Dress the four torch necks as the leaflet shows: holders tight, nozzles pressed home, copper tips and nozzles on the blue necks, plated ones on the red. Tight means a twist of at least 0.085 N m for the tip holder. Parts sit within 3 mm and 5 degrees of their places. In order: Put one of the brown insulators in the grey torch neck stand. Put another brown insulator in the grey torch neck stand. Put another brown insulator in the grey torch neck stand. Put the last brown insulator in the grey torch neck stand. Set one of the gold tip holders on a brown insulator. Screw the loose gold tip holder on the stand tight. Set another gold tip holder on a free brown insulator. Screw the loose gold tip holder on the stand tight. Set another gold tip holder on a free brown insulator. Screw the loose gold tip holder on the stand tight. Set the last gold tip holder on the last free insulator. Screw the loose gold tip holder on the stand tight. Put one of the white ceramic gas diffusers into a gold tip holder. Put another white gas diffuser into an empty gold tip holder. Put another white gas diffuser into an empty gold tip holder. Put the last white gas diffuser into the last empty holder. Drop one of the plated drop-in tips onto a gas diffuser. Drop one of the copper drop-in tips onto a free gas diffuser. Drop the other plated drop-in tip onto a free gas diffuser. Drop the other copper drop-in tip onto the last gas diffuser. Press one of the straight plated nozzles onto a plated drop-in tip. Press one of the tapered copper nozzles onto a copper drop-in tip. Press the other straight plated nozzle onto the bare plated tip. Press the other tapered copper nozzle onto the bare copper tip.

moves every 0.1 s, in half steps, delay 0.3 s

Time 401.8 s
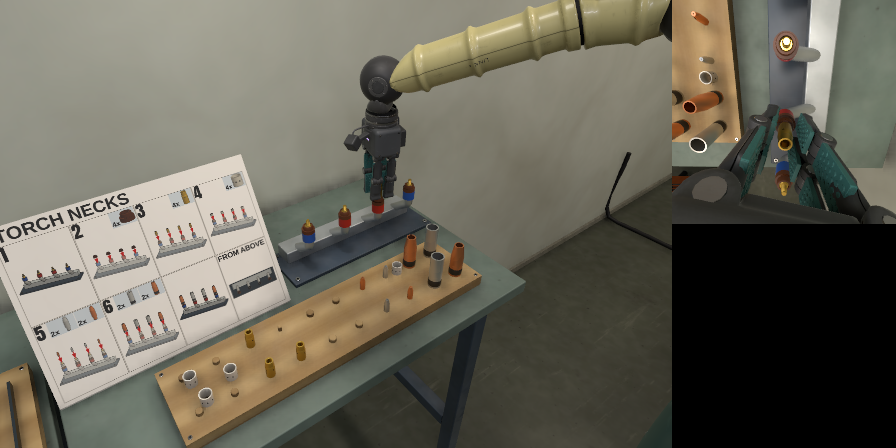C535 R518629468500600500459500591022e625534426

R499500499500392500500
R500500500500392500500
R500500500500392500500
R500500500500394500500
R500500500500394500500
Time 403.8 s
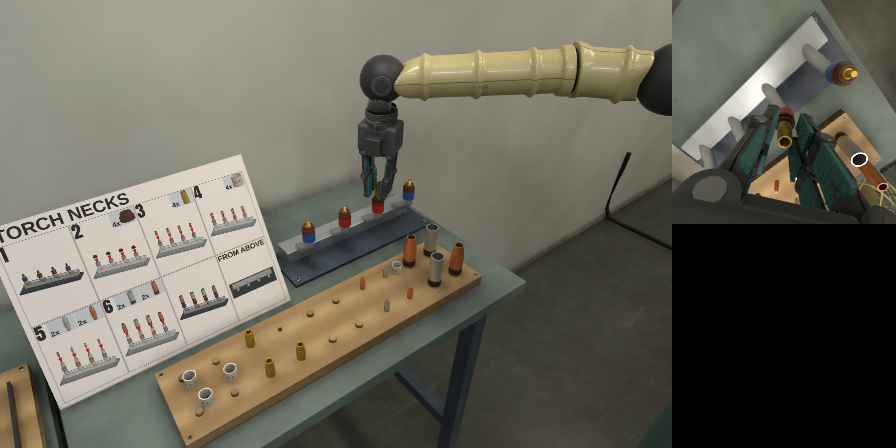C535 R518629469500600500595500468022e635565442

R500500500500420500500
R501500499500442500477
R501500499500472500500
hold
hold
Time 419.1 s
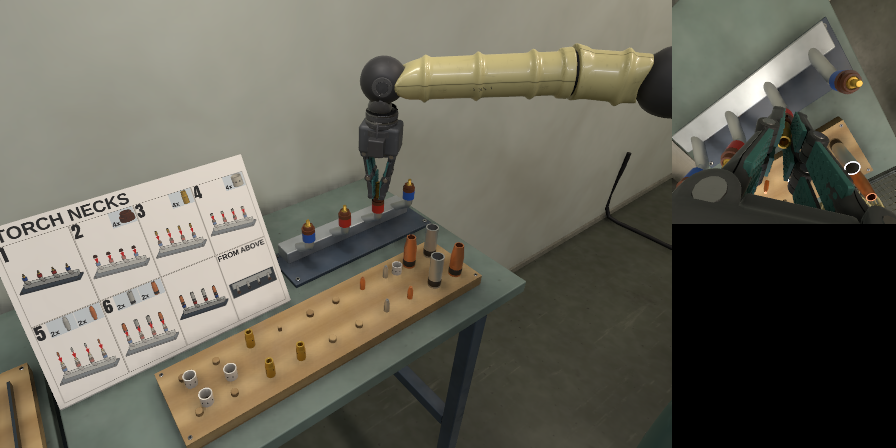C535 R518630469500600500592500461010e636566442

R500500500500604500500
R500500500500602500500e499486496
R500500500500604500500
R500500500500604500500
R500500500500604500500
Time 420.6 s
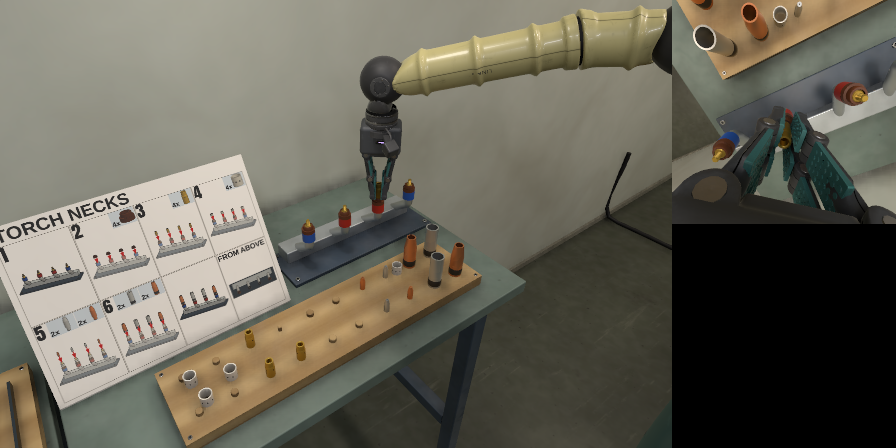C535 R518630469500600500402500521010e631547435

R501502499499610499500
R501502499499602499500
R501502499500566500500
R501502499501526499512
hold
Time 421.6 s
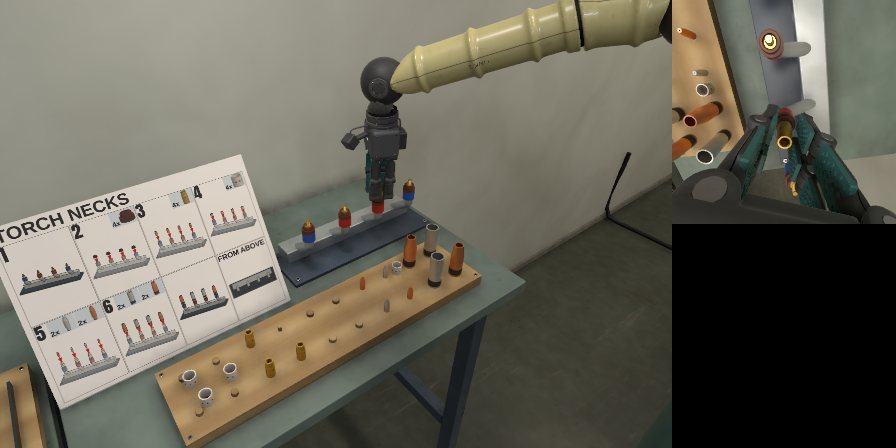C535 R519630469500600500484500599023e625534427

R500500500500500500486
hold
hold
hold
R499500499500476500500
R499500499500432500496
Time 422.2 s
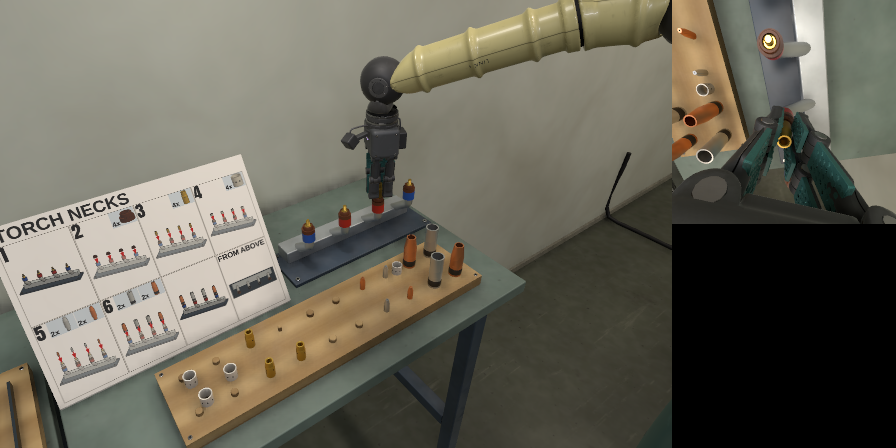C535 R519630469500600500484500599013e625534427

R501500499500426500500
R501500499499458501505
R501500499499488499518
hold
R501500499500498500500
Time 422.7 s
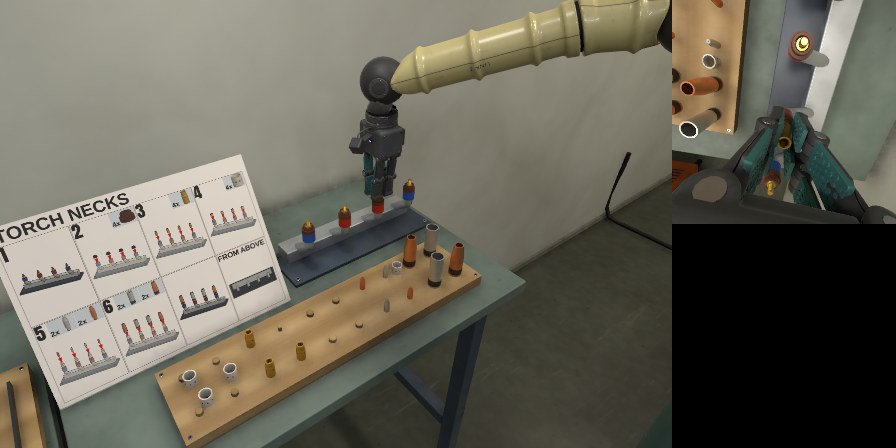C535 R518630469500600501448499586011e627538429

hold
hold
hold
hold
hold
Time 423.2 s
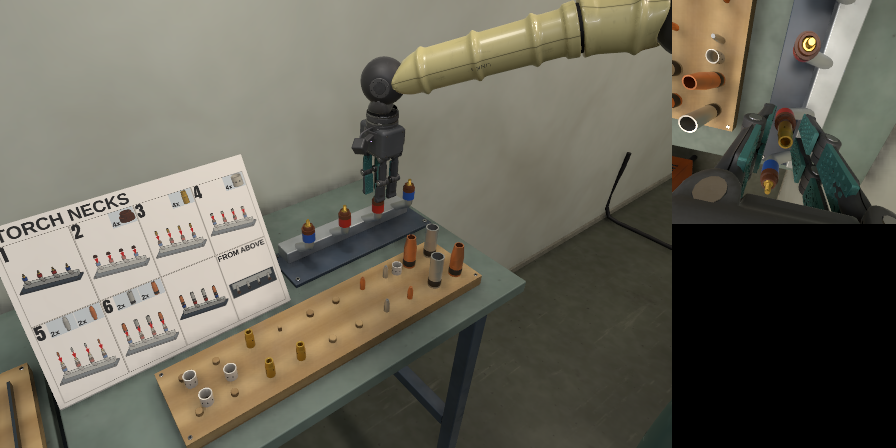C535 R519630469500600500446500584030e627538430

hold
R500498500
R500486500
R499472499
R497454494500494500500
R494446486500484500500
R483454461500468500500
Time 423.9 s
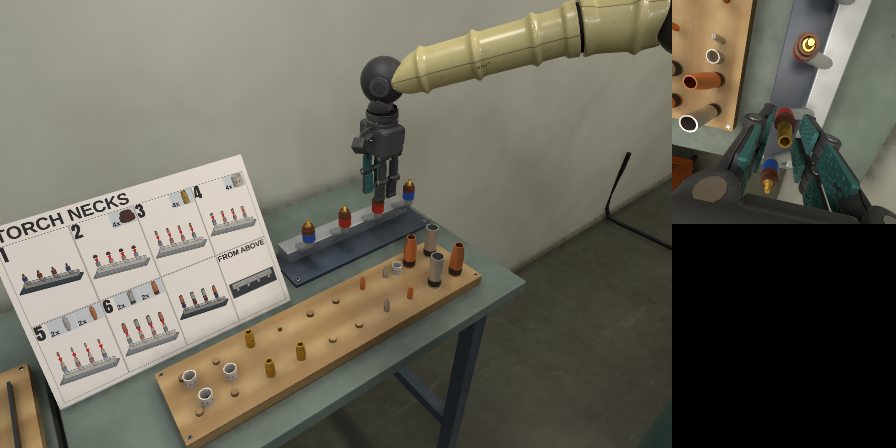C535 R519629469500600500446500584030e628538430

R469470431500450500500
R461490411500436500500
R458504406500424500500
R458514403499416499500
R459518404499412499500
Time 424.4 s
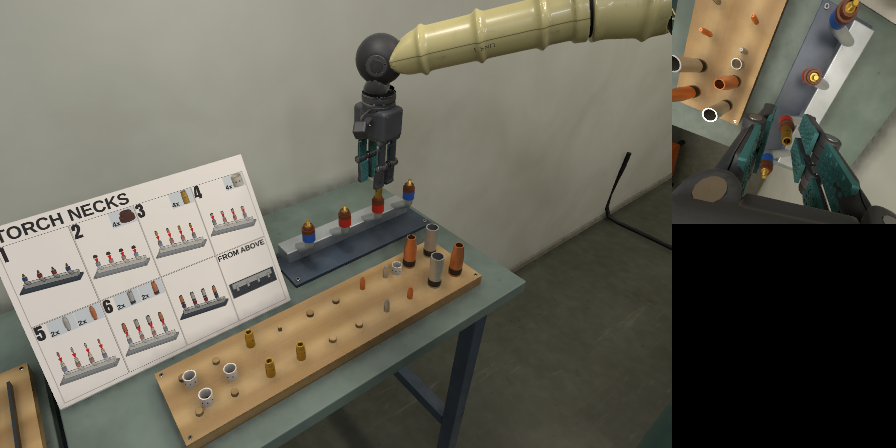C535 R515618460500600500428500569030e628534427

R458522403500406500500
R458526403499404501500
R458528406499402501500
R461530409500402500500
R461532406500402500500
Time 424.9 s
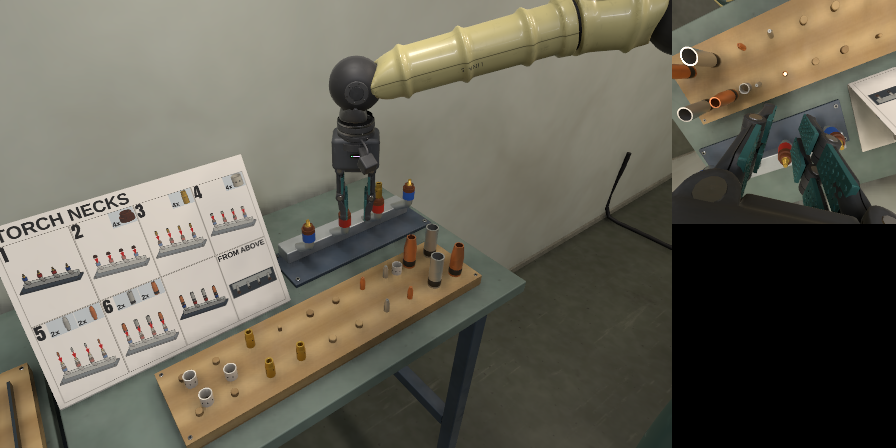C535 R504621434500600501400500496030e621537427

R459532407497404500500
R459536407497408500500
R461538409500414500500
R461538411501422501500
R462540416499428501500
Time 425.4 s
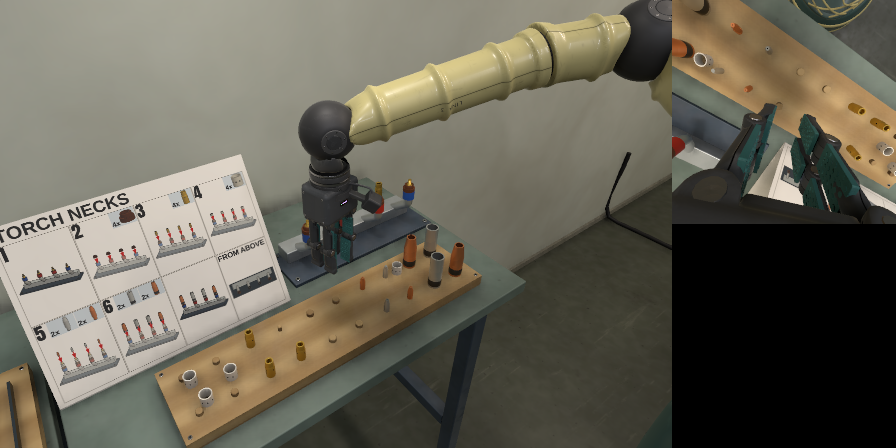C535 R492629409500600500443500418030e608547428

R471540430497442500500
R478536448500460500500
R487526465500474500500
R491518480499486501500
R497508494499494501500
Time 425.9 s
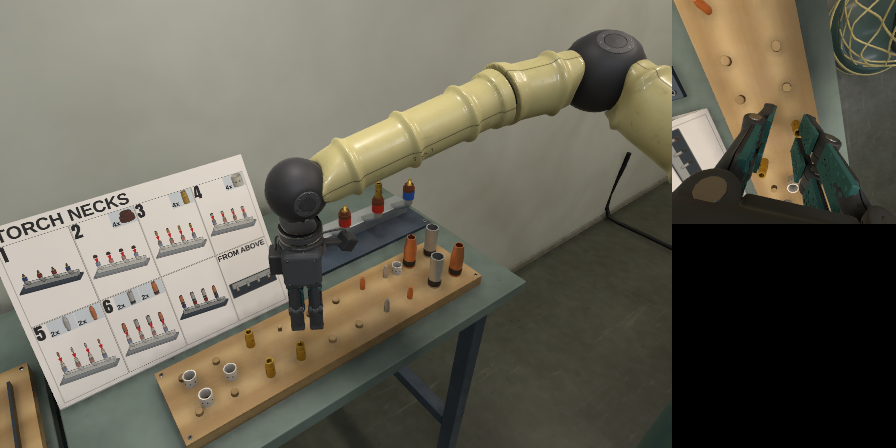C535 R483640386500600500509500400030e593557425

hold
hold
hold
R499512499
R497524497
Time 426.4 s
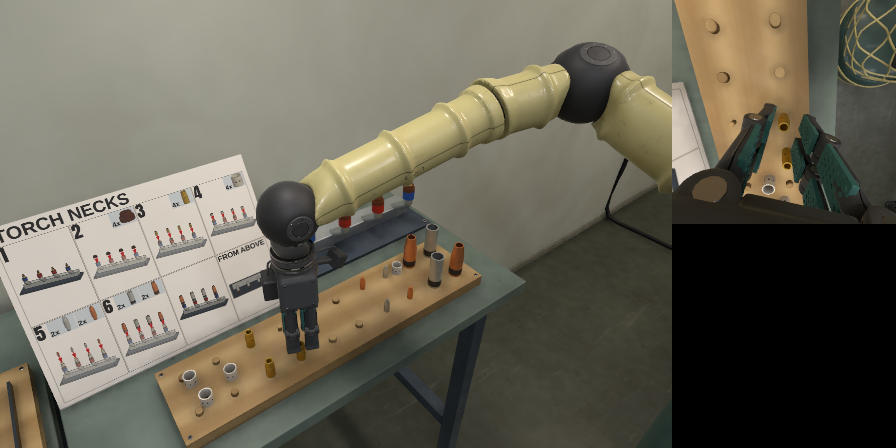C535 R481644381500600500523500403030e589560424

R497534497
R500536500
R500530500
R500520500
R500510500
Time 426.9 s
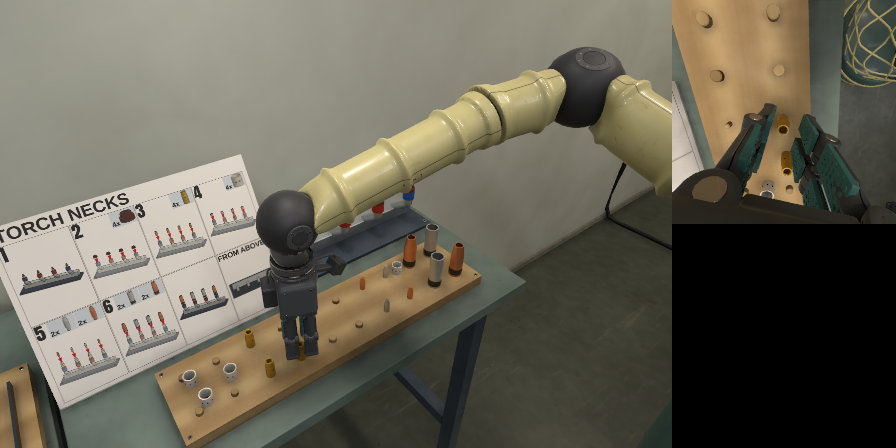C535 R480649381500600500523500403030e588562424

R500504500500500500470
hold
hold
hold
R501498499
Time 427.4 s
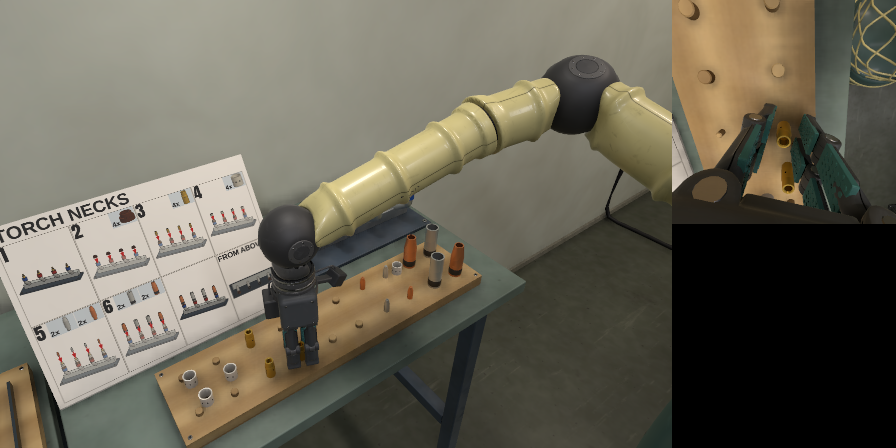C535 R480654381500600500523500403029e588565425

R501486499
R501474501
R510466513500492500500
R522464529500484500500
R537460553500472500500
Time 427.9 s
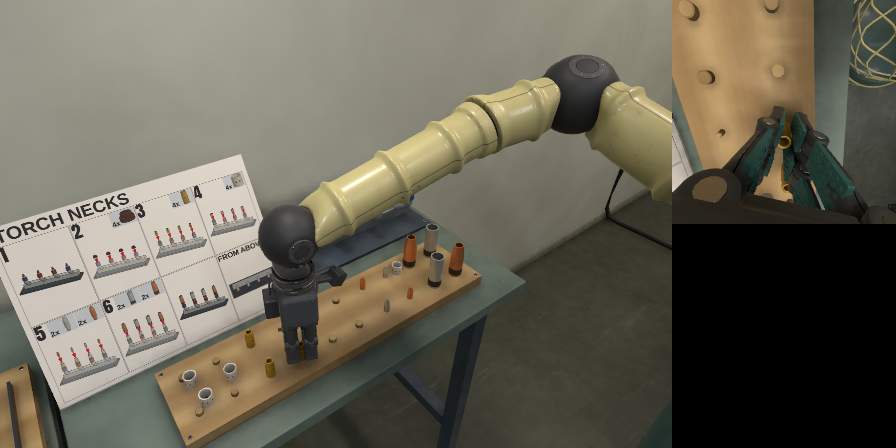C535 R480653381500600500523500403010e588564425

R552460573500462500500
R558462581500452500500
R559464583500446500500e581510537
R559466585501442499500
R561468587501440499500
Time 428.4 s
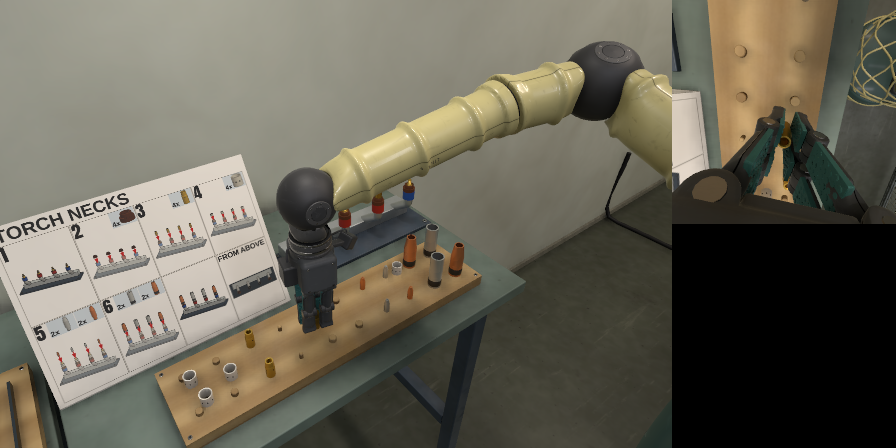C535 R488643392500600500542500409010e599561430

R558468587500436500500
R558470587501434499500
R559472588501434499500
R556474588501432499500
R556474591501432499500
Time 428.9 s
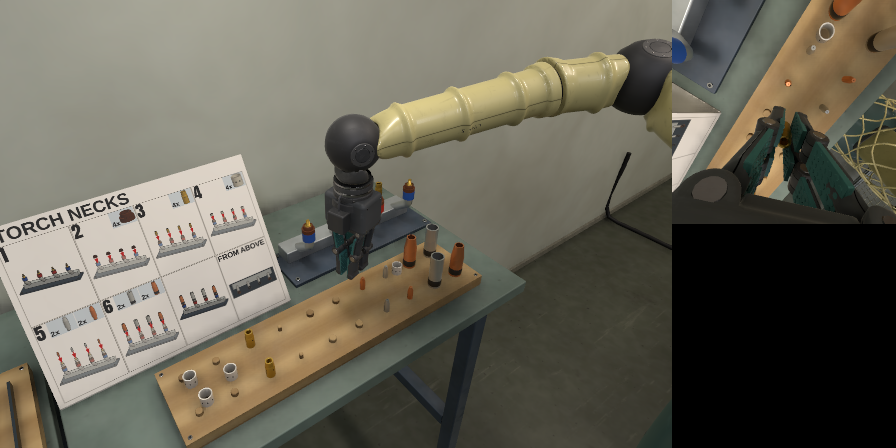C535 R504634415499600500583501445010e622563439

R555476590501432499500
R556476591500434500500
R555478593500436500500e552522509
R552480595501438499500
R548486594501440499500
